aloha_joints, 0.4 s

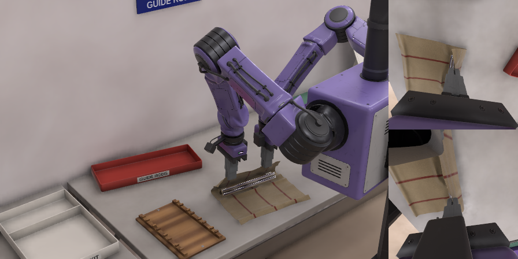R joints 109 17 51 112 -69 -63 31, 400 -42 869, 4 -1 -100, 96 -27 5, 2. L joints 126 7 31 111 -53 -37 -26, 433 89 869, 5 -2 -100, 96 -27 5, 2. Torso joints 781. Base. Camera -582 1209 1815, 64 -61 -46, -70 -72 -2
[2.192, 0.129, 0.535, 1.943, -0.920, -0.653, -0.453, 0.02, 1.905, 0.298, 0.898, 1.955, -1.206, -1.102, 0.543, 0.02, 0.781, 0.000, 0.000, 0.000]

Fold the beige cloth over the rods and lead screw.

[2.244, -0.027, 0.420, 2.046, -1.158, -0.376, -0.262, 0.00, 1.891, 0.224, 0.859, 2.016, -1.383, -1.069, 0.745, 0.00, 0.782, 0.000, 0.000, 0.000]
